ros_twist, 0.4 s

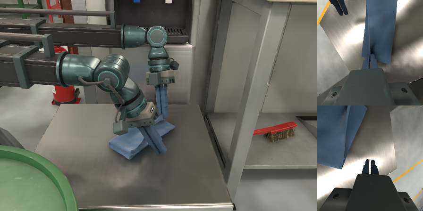R 427 -653 481, 32 -32 -89, 32 -85 42, 4. L 561 -546 475, -21 -34 -92, -21 93 -30, 3. Camera 56 -971 909, 64 57 -52, 68 -74 3

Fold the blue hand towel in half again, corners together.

right_twist: {linear: {x: 0.042, y: 0.035, z: -0.012}, angular: {x: 0.17, y: 0.02, z: -0.15}}
right_gripper: {position: 0.007}
left_twist: {linear: {x: -0.001, y: 0.002, z: 0.002}, angular: {x: -0.07, y: -0.05, z: -0.06}}
left_gripper: {position: 0.005}
